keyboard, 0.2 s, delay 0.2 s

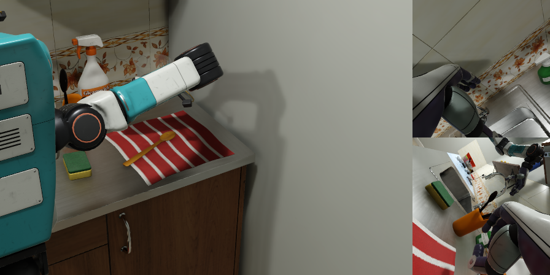R -204 975 1649, -54 83 17, -80 -44 -39, 9, tips 17 28 104, 18 68 105, 6 36 87, -9 31 78, -19 32 71. L -615 777 1558, 0 100 0, 53 0 -85, 93, tips 15 10 122, 21 -103 119, 4 -105 123, -13 -106 119, -28 -102 98. Camera 1086, 2 54 84, 100 -3 0

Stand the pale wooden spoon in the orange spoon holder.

R> d7 f4 s1 k5 e5 l4
